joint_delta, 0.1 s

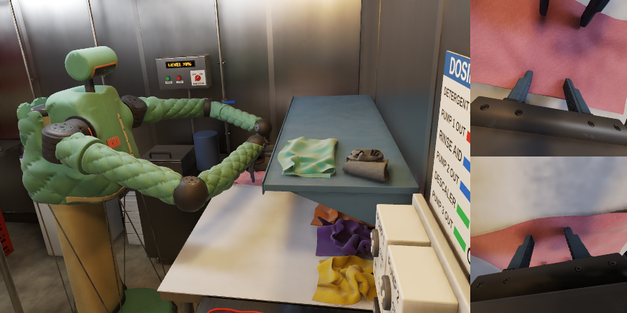R joints 75 10 -86 93 -101 72 -15, 698 264 920, -4 34 -94, -99 -11 0, 55. L joints 61 70 -70 112 92 -73 -46, 689 376 923, 4 -33 -94, -99 -10 0, 55. Torso joints 706. Base. Camera 1104 -1336 1646, -29 89 -34, 96 28 -8

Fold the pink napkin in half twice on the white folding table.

R499499499498499499500500 L498499499500498502500500 B500500500
